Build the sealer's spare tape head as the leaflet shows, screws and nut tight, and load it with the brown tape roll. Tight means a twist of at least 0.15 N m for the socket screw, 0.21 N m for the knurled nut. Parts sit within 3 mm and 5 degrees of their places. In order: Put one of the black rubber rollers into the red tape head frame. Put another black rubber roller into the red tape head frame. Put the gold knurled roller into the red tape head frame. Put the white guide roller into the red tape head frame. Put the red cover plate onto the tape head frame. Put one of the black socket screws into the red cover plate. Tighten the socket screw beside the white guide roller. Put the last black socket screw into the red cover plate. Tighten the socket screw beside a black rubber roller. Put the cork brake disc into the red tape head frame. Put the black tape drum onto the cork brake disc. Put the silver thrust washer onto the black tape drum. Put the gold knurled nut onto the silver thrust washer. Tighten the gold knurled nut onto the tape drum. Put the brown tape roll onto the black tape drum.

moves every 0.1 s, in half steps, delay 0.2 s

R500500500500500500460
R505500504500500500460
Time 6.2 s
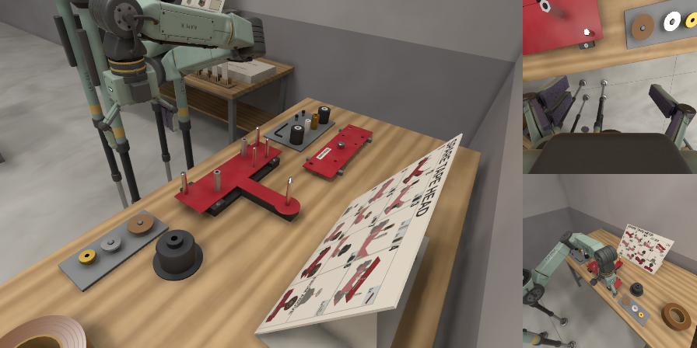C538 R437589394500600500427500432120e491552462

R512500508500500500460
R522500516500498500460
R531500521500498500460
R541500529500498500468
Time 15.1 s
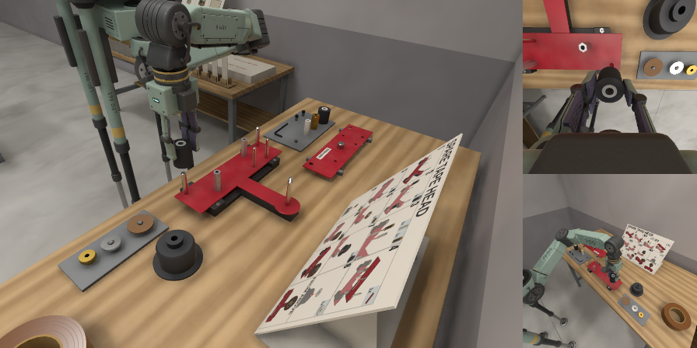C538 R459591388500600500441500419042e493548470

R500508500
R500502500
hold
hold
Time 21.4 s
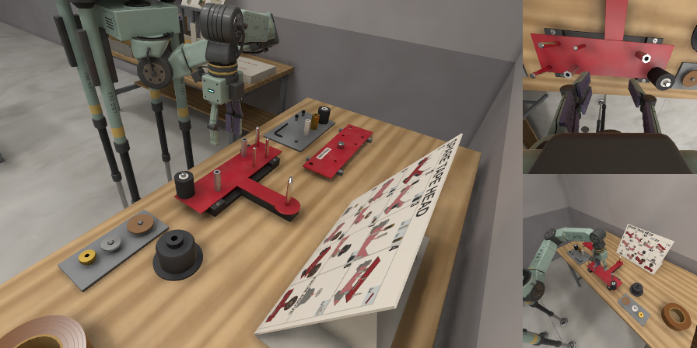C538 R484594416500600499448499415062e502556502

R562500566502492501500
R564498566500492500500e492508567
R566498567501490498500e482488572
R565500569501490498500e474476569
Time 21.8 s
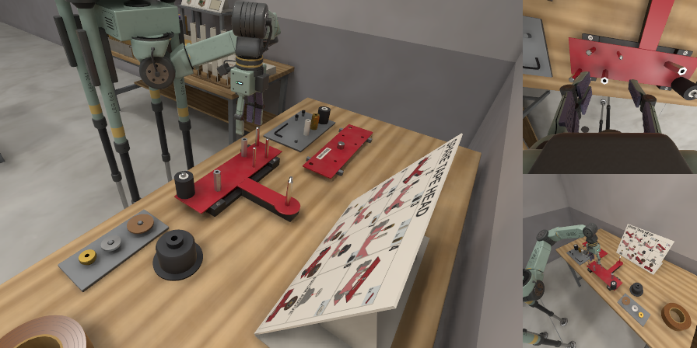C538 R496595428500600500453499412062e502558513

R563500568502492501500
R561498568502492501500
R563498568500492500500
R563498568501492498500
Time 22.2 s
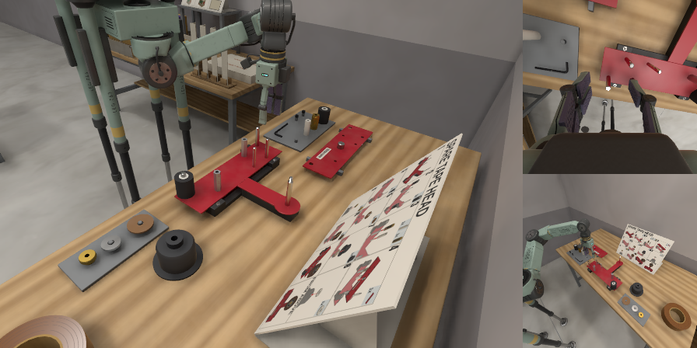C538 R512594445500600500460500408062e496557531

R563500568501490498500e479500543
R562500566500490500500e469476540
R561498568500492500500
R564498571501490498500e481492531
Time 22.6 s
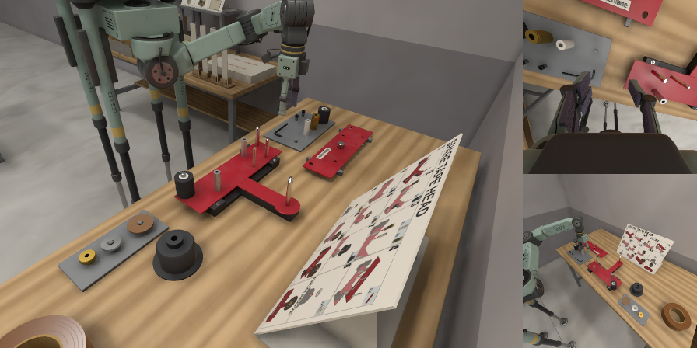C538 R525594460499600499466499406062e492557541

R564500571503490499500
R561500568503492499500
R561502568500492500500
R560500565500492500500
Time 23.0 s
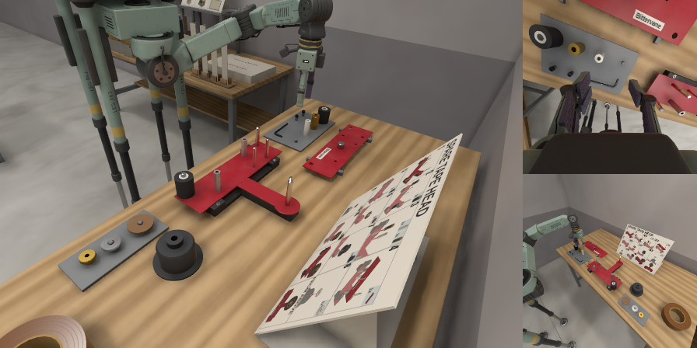C538 R539594476500600500472500404062e488557546

R561500568501492498500
R563500568
R558508564
R551520556
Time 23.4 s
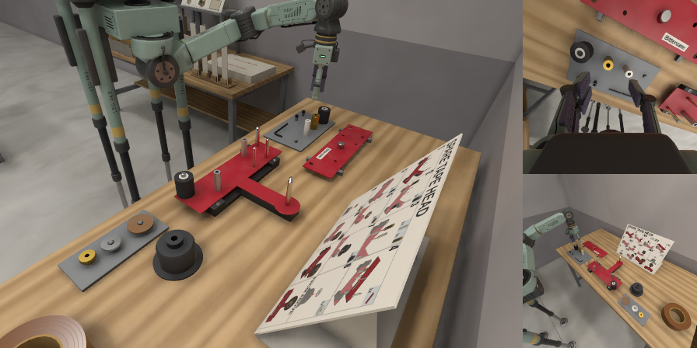C538 R551594489500600500477499403062e488558548

R539534541
R526540524
R513540511
R505536504
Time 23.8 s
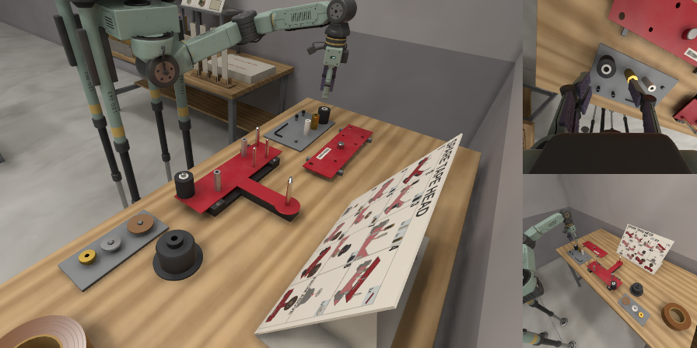C538 R561600500500600500477500403062e489562549

R502526501
R500516500
R500508500
hold
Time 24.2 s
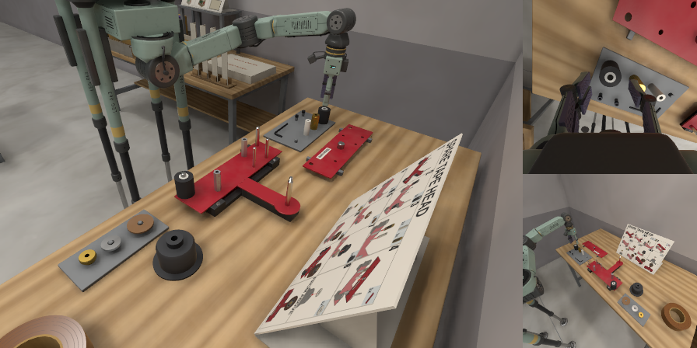C538 R562606501500600500477500403062e489565550

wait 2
R500510500
R501520498
R501528498
R501532498
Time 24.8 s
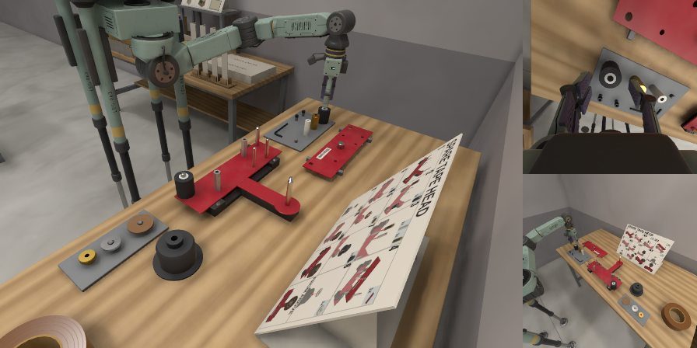C538 R562608501500600500477500403062e489567551

R500536500
R502534501
R502524501
R500514500
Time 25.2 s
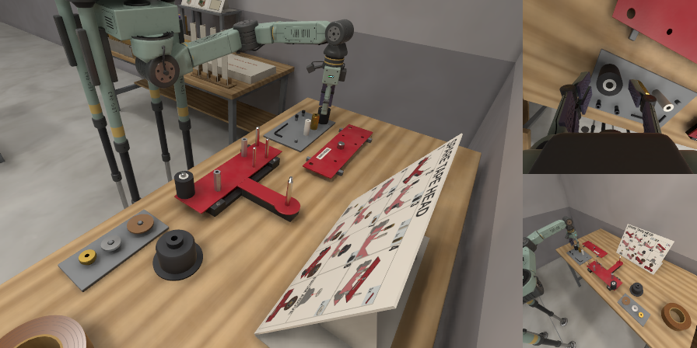C538 R562615500500600500477500403062e489570552

R500506500
hold
hold
hold
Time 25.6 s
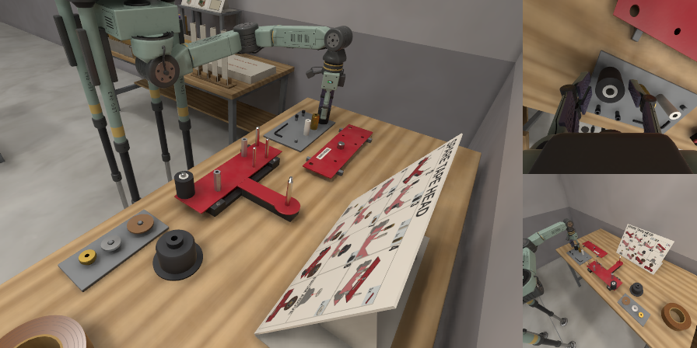C538 R562618500500600500477500403062e489571552

R498500499500500500468
hold
R500500500
hold
hold
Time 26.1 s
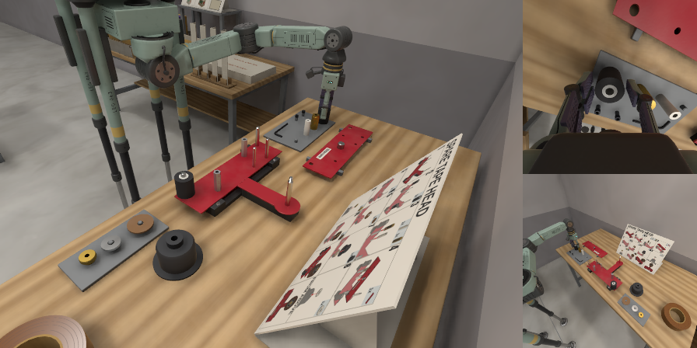C538 R562618500500600500477500403045e489571552

hold
hold
hold
hold
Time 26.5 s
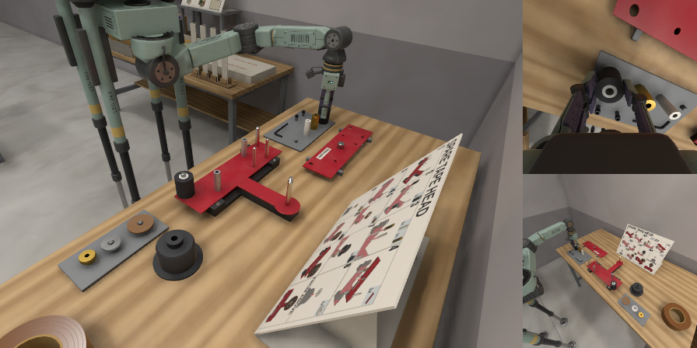C538 R562618500500600500477500403042e489571552

hold
R500490500
R500478500
R500466500
R501456498
R503446499
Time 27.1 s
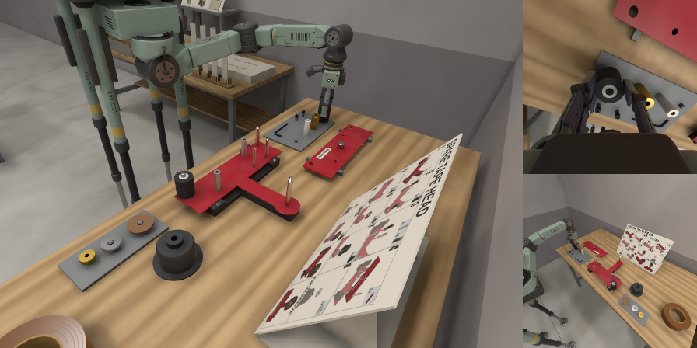C538 R562616500500600500477500403042e489570552

R501436498
R496426494
R486420485
R467436467
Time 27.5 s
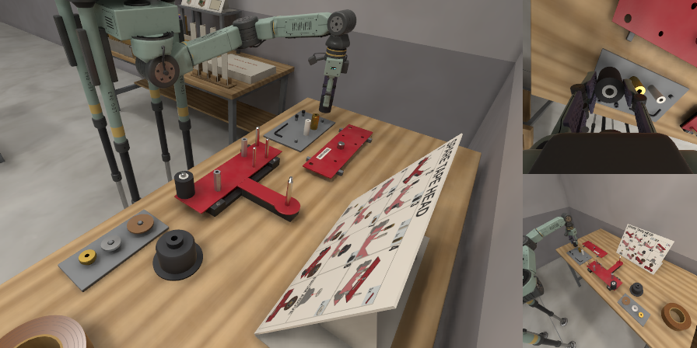C538 R562602500500600500477500403042e489562548

R445458451
R431478442
R426492438
R427498437
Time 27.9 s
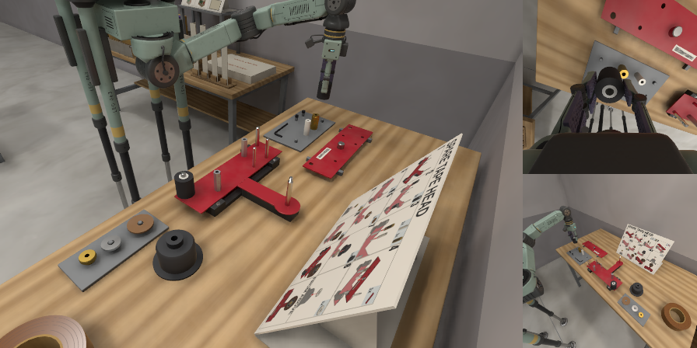C538 R553590492501600500477500403042e487557548

R430498438
R429498435e499486491
R428500433
R428500433
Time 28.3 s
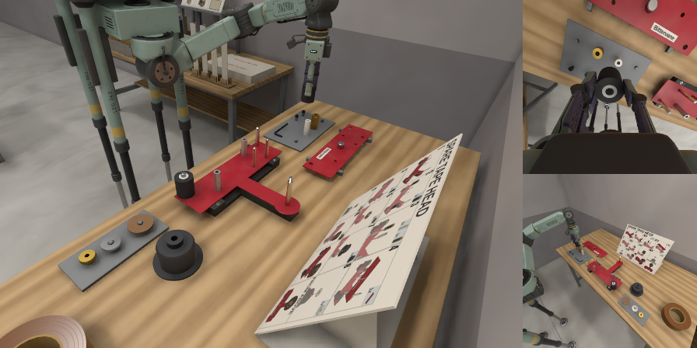C538 R538589478501600500477500403042e487554548

R429502437
R430502440
R430500440
R433498443e506478470
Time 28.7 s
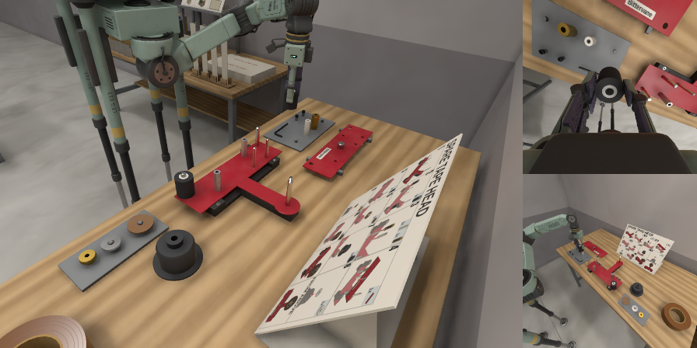C538 R522590464501600500477500403042e488552544

R440498447
R447500452
R455502459
R467510472
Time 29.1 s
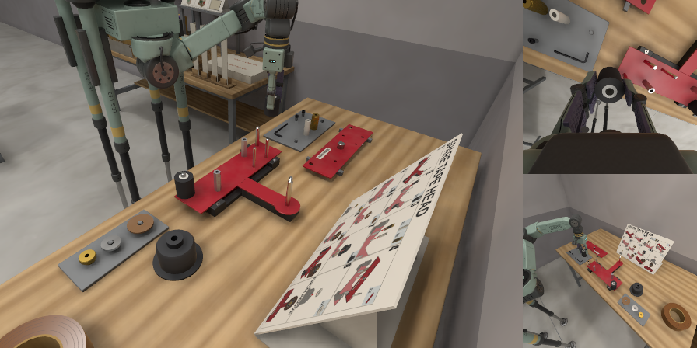C538 R508589452501600500477500403042e489547537

R479518482
R488520492
R495516496
hold
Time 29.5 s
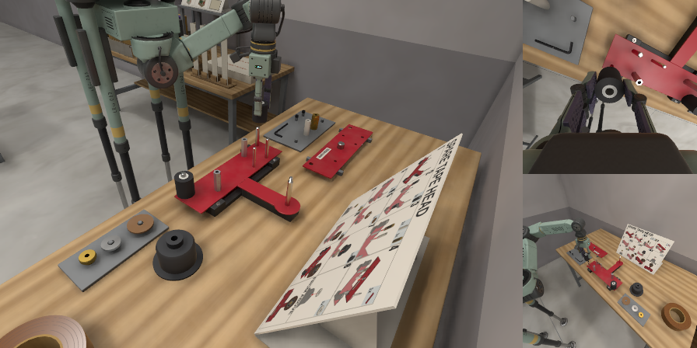C538 R502592446500600500477500403042e491548534

hold
R500500500
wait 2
R503504499
R503506497
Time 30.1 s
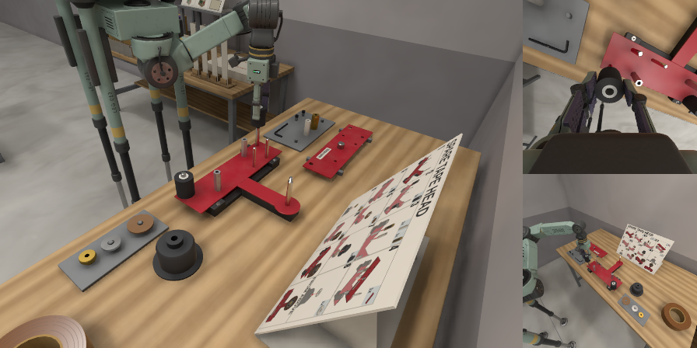C538 R501594446500600500477500403042e491548535

R501508498
R500510500
R500512500
R500512500
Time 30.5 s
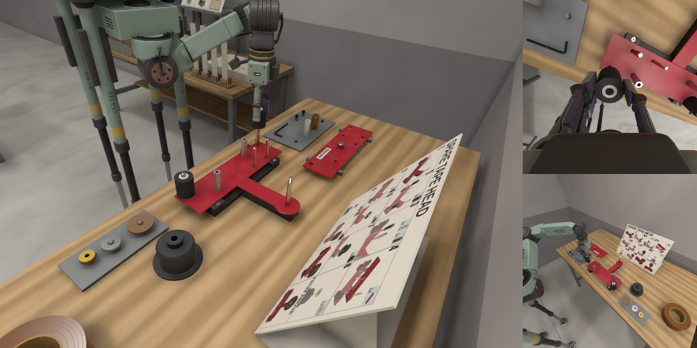C538 R502596446500600500477500403042e492549534

R500510500
R500508500
R500510500
R500510500
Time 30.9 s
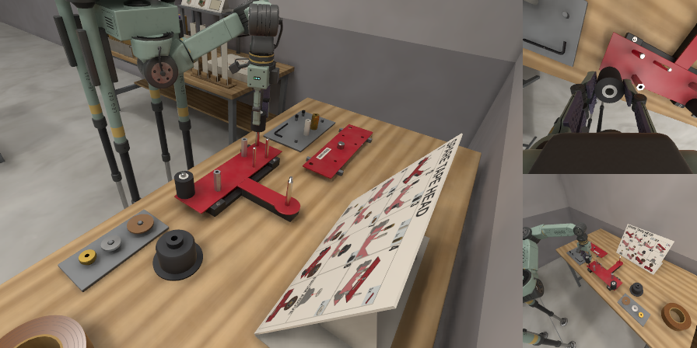C538 R502598446500600500477500403042e492550535

R500510500
R500510500
R500512500
R500512500
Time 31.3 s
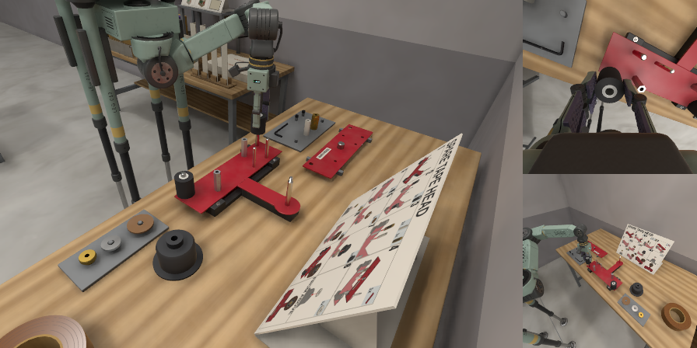C538 R502600446500600500477500403042e492551535

R500510500e497498501
R500510500
R500510500
R500510500
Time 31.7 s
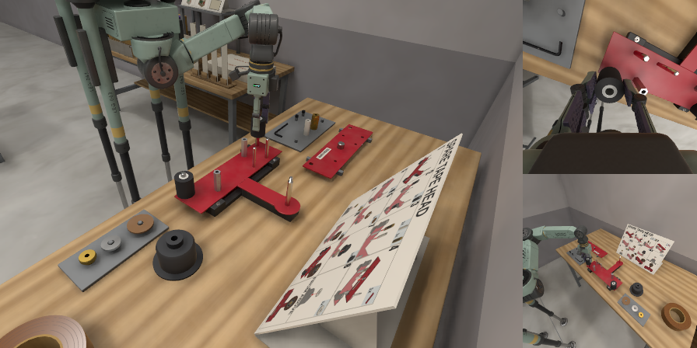C538 R502603446500600500477500403042e492552535

R501510498
R501510498
R501510498
R501510498
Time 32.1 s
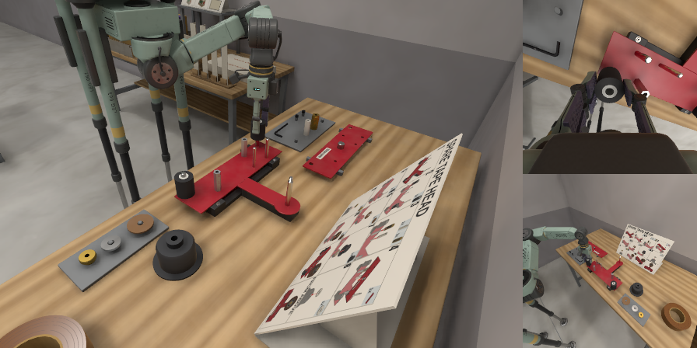C538 R501605446500600500477500403042e493552535

R501512498
R501512498
R500512500
R500512500
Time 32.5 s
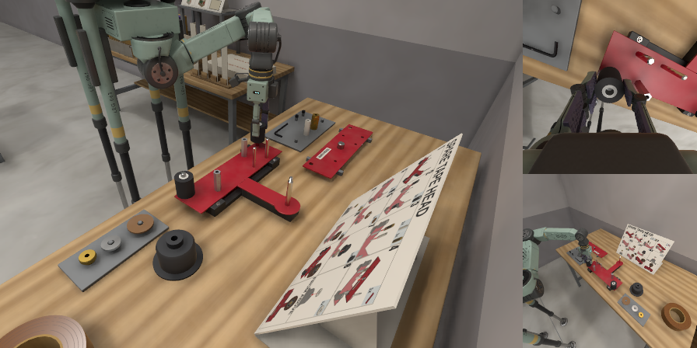C538 R501608445500600500477500403042e493553535

R498512499
R498510499
R500510500
R500512500
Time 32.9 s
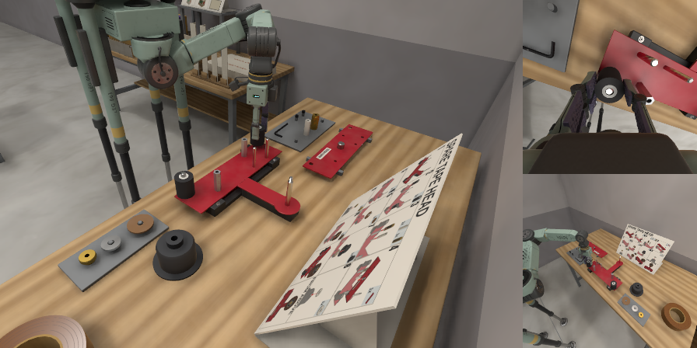C538 R501610446500600500477500403042e493555535

R500512500
R501510498
hold
hold
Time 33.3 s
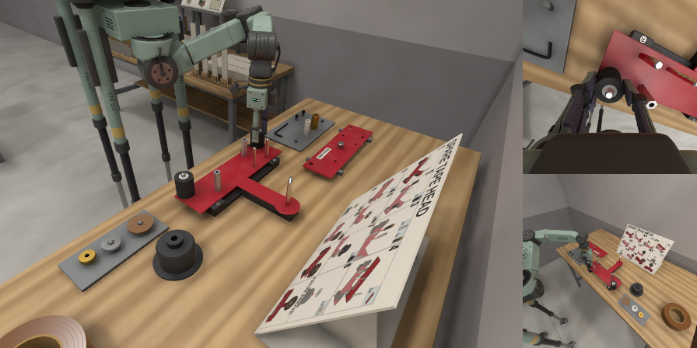C538 R501612446500600500477500403042e494556535

R500500500
hold
hold
hold
R500500500500500500514
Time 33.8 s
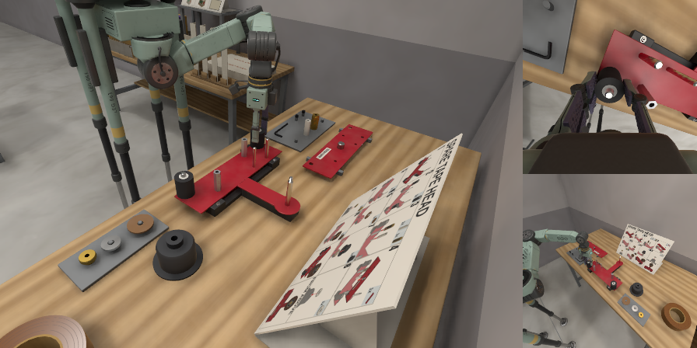C538 R501612446500600500477500403042e494556536

R500500500500500500512
hold
hold
hold
hold
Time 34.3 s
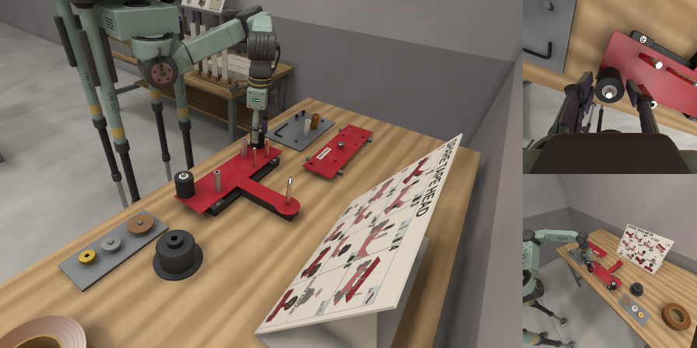C538 R501612445500600500477500403054e494556536

R500492500
R501484498
R501472498
R502460501
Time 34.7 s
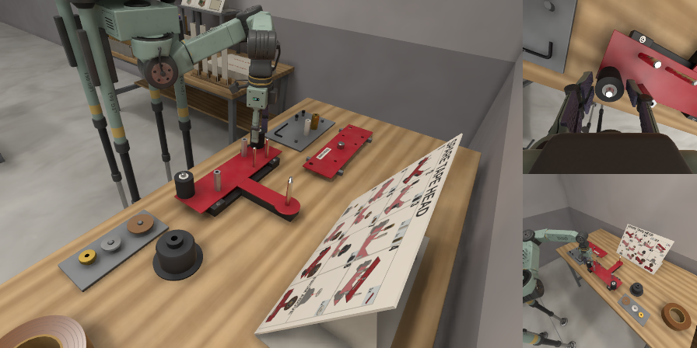C538 R501611445500600500477500403054e494555535

R505448504
R511446510
R533460528
R556480547
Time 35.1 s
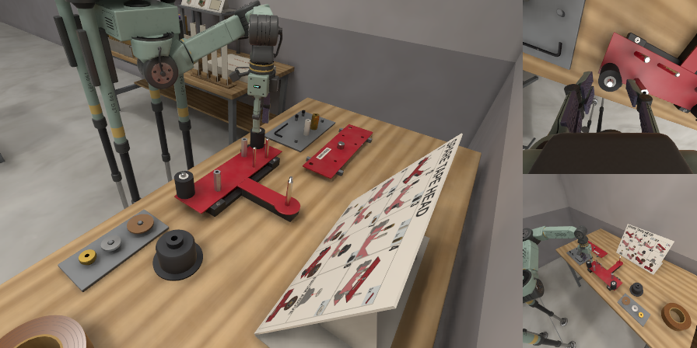C538 R503600446500600500477500403054e492551535

R569496558
R572500561
R571500558e488510528
R575500560
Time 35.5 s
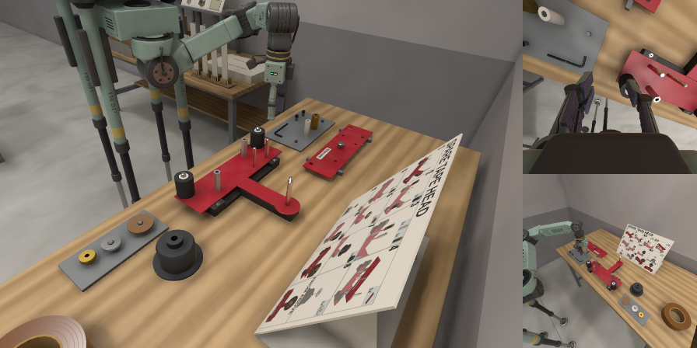C538 R516598458500600499477499403054e490554543

R572498561
R570498560
R573498559
R573498557
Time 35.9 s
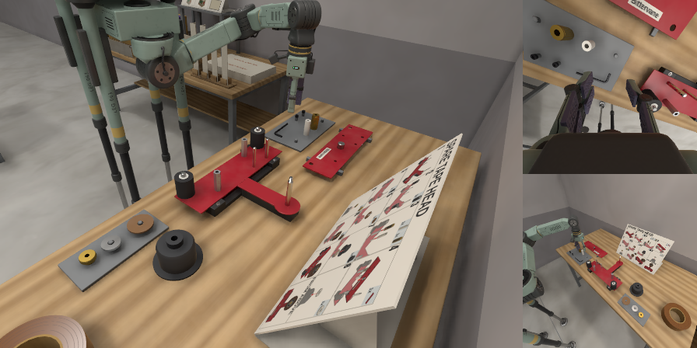C538 R532597471500600500477499403054e488557547

R570504556
R561510551
R546524539
R533538526
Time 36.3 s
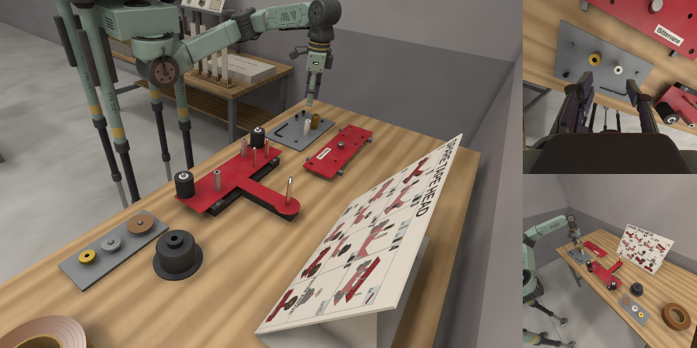C538 R547598483500600499477499403054e488560548

R521540514
R511534504
R504526499
R501516498
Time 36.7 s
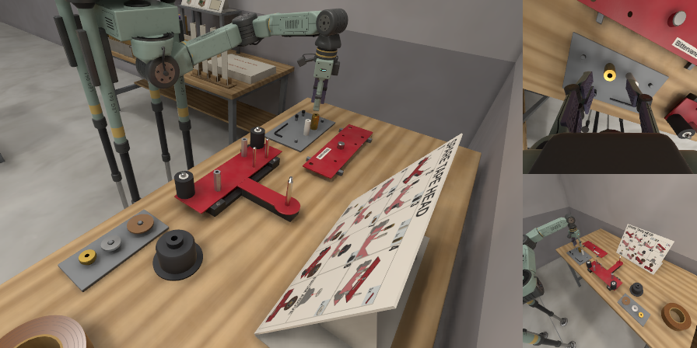C538 R552606487500600500477500403054e489564549

R498508499
R498502499
hold
hold
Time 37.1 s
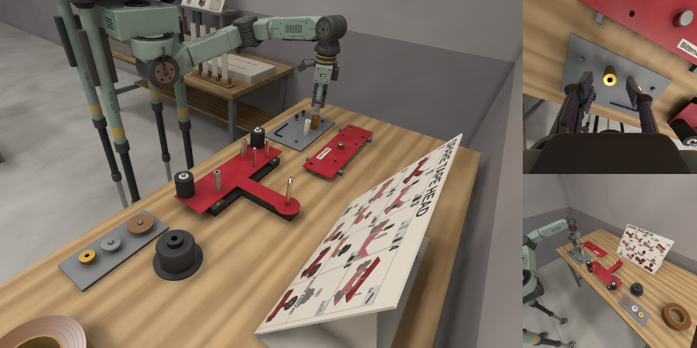C538 R552608487500600500477500403054e489565550

R500506500
R501516498
R503526499
R503532499
R503530499
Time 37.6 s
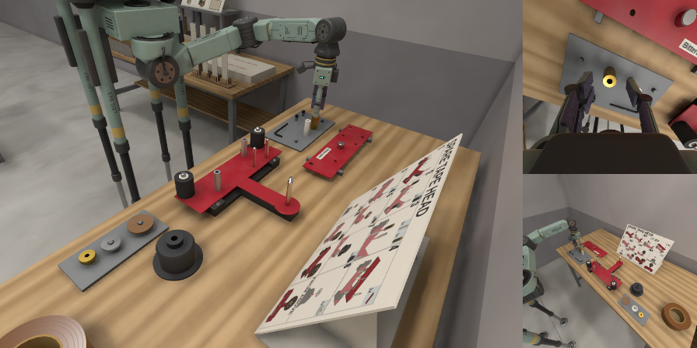C538 R552611487500600500477500403054e489567550

R502524501
R500518500
R497514501
hold
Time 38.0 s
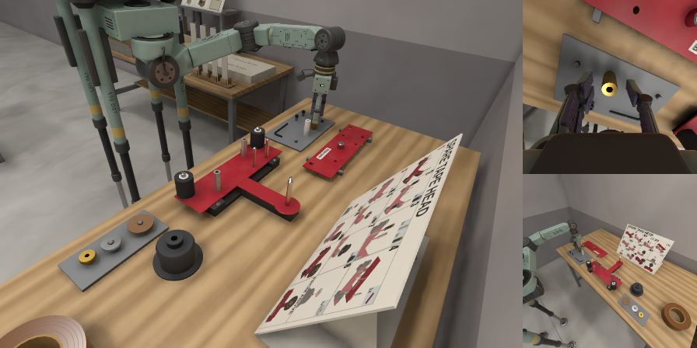C538 R552617487500600500477500403054e490569550

hold
hold
R500500500500500500460
R500500500500500500460
R500500500500500500460
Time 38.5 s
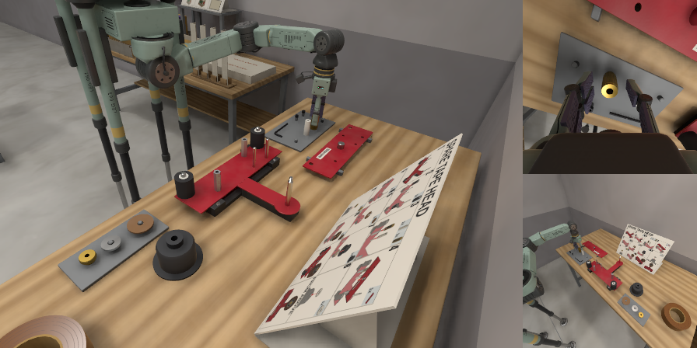C538 R552618487500600500477500403054e489570551

R500500500500500500466
hold
hold
hold
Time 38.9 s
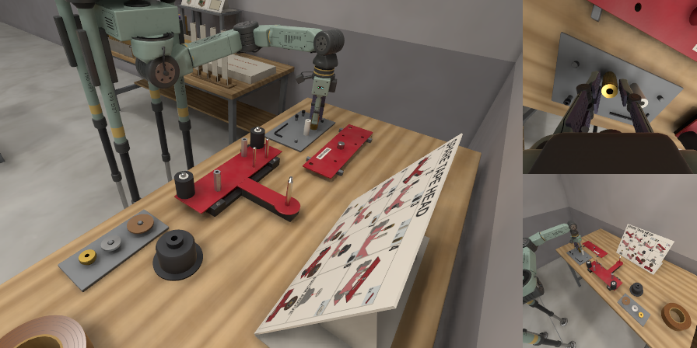C538 R552618487500600500477500403026e489570551

hold
hold
hold
hold
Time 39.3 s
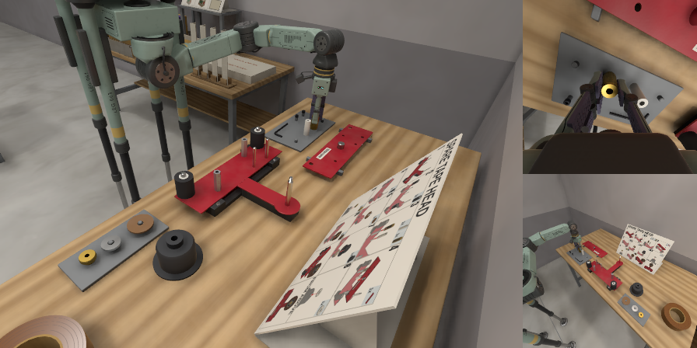C538 R552618487500600500477500403022e489570551

hold
R501490498
R501478498
R500464500
R502454501
R502444501
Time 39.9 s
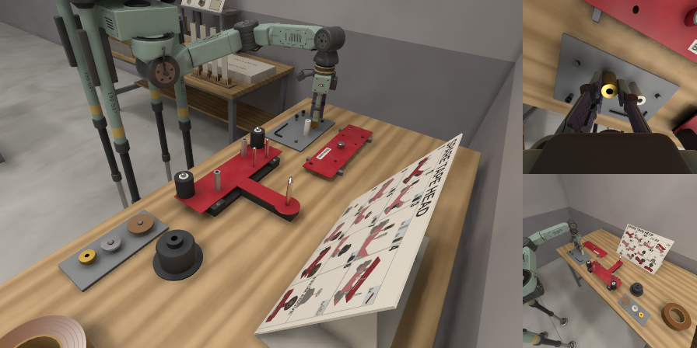C538 R552613487500600500477500403022e489568550

R498432499
R491422495
R485420482
R469436462
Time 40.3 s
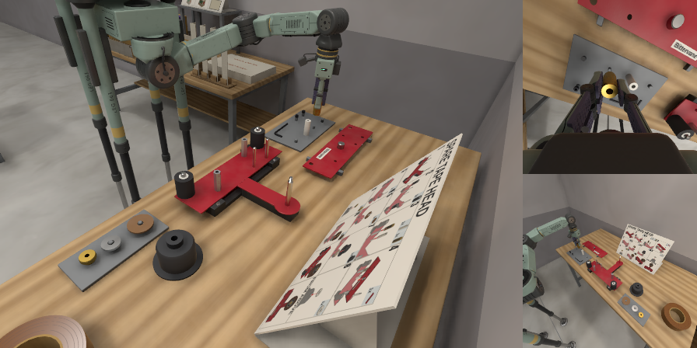C538 R552599486500600500477500403022e489561548

R452462443e500468481
R444484428
R442498423
R442502423
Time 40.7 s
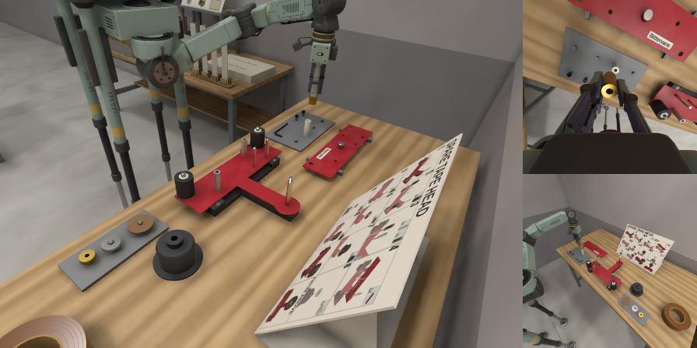C538 R543590475501600500477500403022e489554543

R441498425
R443496427
R444496428
R443498425
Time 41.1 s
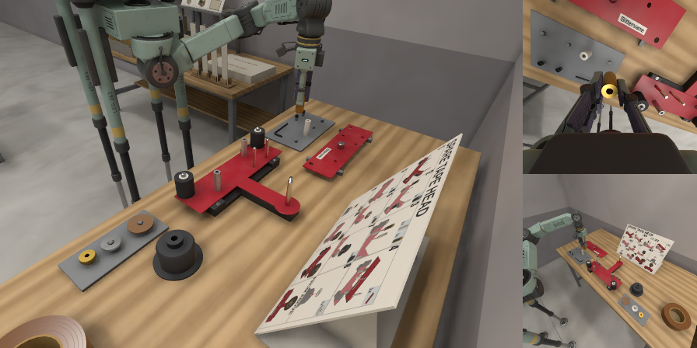C538 R530590458501600500477500403022e492552537

R442498423e510482453
R443498425
R448498436
R456500445
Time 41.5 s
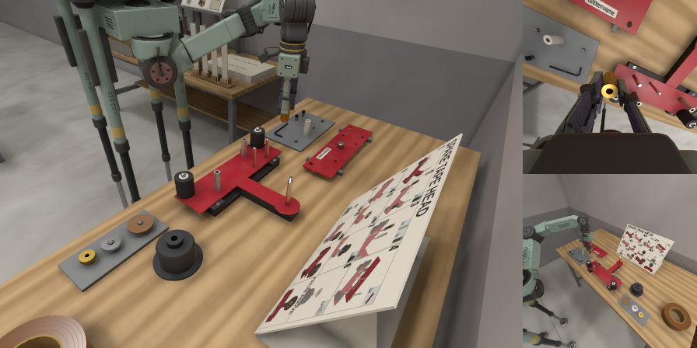C538 R517590442501600500477500403022e494548527

R461502453
R472510465
R485518476
R494518487
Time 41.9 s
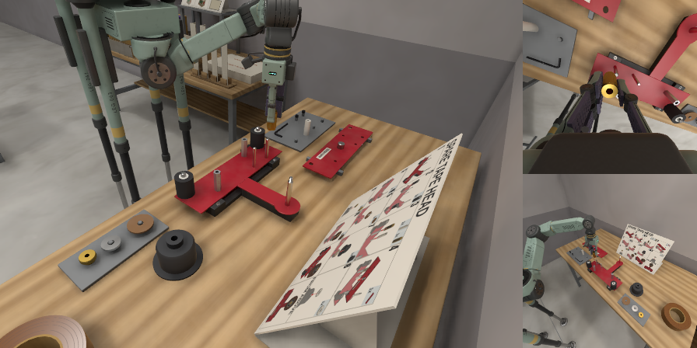C538 R509591431500600500477500403022e496547519

R498512495
hold
R500500500
hold
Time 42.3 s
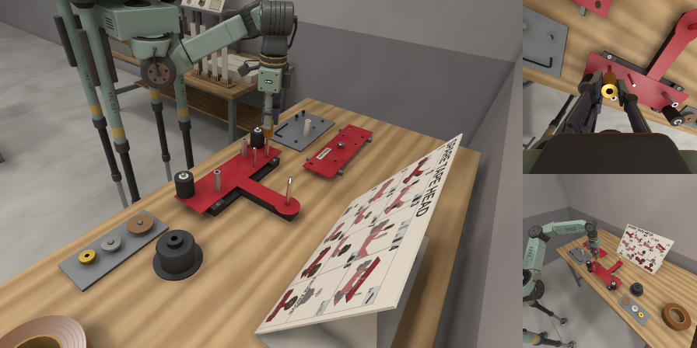C538 R508594430500600500477500403022e497548518

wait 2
R499502502
R499504502
R500508500
R500510500
R500510500
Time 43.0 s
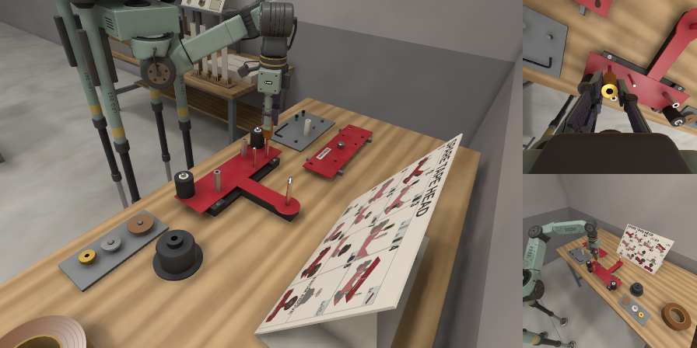C538 R508595430500600500477500403022e497549518

R500508500
R502508501
R502510501
R500510500
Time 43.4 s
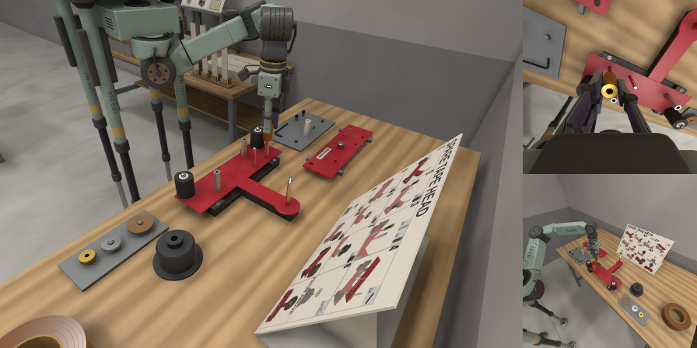C538 R508597430500600500477500403022e497550518

R500508500
R500508500
R500510500e499498502
R500512500
